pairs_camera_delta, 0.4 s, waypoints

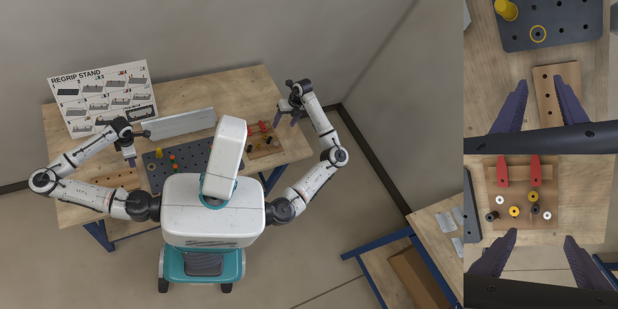R 242 -141 1436, -15 48 87, 97 -10 22, 77. L -433 24 1326, -15 47 87, 36 84 -40, 42. Base. Camera 1328, 15 -48 -87

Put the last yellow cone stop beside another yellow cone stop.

R: position x=+0 y=+0 z=+0 rotation rx=+0.1 ry=+0.1 rz=+0.0 | L: position x=-121 y=+84 z=-63 rotation rx=-0.2 ry=-0.1 rz=+0.0 | base forward=+0 left=+0 turn_left=+0.0
